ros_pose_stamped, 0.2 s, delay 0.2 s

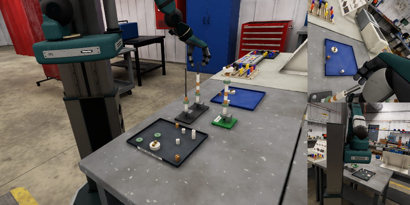R -28 548 239, 0 0 -100, -13 99 0, 31, tips 15 24 124, 22 69 125, 4 70 126. Base. Camera 882 347 473, -91 -2 -42, 1 100 -8
pose: {position: {x: -0.0284, y: 0.5480, z: 0.2391}, orientation: {x: 0.064, y: -0.998, z: -0.002, w: 0.002}}
gripper: {position: 0.0311}
thumb: {thumb_x: 0.0150, thumb_y: 0.0236, thumb_z: 0.1243}
index: {index_x: 0.0215, index_y: 0.0695, index_z: 0.1253}
middle: {middle_x: 0.0042, middle_y: 0.0699, middle_z: 0.1255}
base: {forward: 0.0000, left: 0.0000, turn_left: 0.000}

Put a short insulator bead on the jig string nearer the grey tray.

pose: {position: {x: -0.0264, y: 0.5467, z: 0.2695}, orientation: {x: 0.065, y: -0.998, z: -0.002, w: 0.002}}
thumb: {thumb_x: 0.0151, thumb_y: 0.0230, thumb_z: 0.1241}
index: {index_x: 0.0215, index_y: 0.0694, index_z: 0.1253}
middle: {middle_x: 0.0042, middle_y: 0.0705, middle_z: 0.1255}
